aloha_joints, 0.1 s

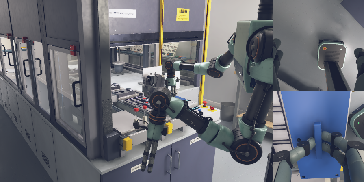R joints 21 48 62 45 -92 -164, 463 -601 276, -1 3 -100, -81 59 2, 6, tips 0 -12 145, 12 11 146, -12 11 147. L joints 2 -2 120 -3 -114 89, 428 230 310, 13 1 -99, 2 -100 0, 126, tips 0 75 145, 12 -74 147, -12 -74 147. Torso joints 931. Base. Camera 278 989 798, 25 -92 -29, -97 -26 0
[0.037, -0.040, 2.092, -0.049, -1.996, 1.562, 1.00, 0.000, 0.075, 0.145, 0.012, -0.074, 0.147, -0.012, -0.074, 0.147, 0.361, 0.834, 1.078, 0.785, -1.601, -2.865, 0.05, 0.000, -0.012, 0.145, 0.012, 0.011, 0.146, -0.012, 0.011, 0.147, 0.931, 0.000, 0.000, 0.000]

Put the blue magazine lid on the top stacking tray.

[0.037, -0.040, 2.091, -0.049, -1.996, 1.562, 1.00, 0.000, 0.075, 0.145, 0.012, -0.074, 0.147, -0.012, -0.074, 0.147, 0.359, 0.831, 1.072, 0.784, -1.593, -2.867, 0.00, 0.000, 0.007, 0.135, 0.012, -0.003, 0.140, -0.012, -0.006, 0.139, 0.931, 0.000, 0.000, 0.000]
